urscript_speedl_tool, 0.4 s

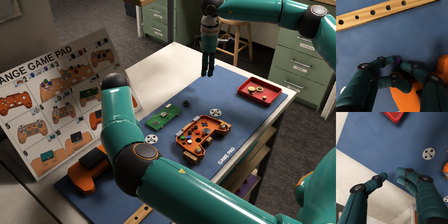R 134 618 933, 0 100 0, -2 0 -100, 19, tips 0 -19 146, 12 18 147, -12 17 147. L -106 691 564, 12 95 -28, -88 -3 -48, 0, tips 0 27 139, 12 -2 143, -12 22 97. Base. Camera 720, 0 66 75, 100 0 0

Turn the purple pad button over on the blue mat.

speedl(in_tool([0.000, 0.000, 0.000, 0.00, 0.00, 0.00]), a=5) # right
rq_move(215) # right
set_thumb([0.000, 0.000, 0.000]) # right
set_index([0.000, 0.000, 0.000]) # right
set_middle([0.000, 0.000, 0.000]) # right
speedl(in_tool([-0.008, -0.001, 0.023, 0.00, 0.00, 0.00]), a=5) # left
rq_move(254) # left
set_thumb([0.000, 0.000, -0.003]) # left
set_index([0.000, 0.000, 0.000]) # left
set_middle([0.000, 0.000, 0.000]) # left
set_base([0.000, 0.000, 0.000])
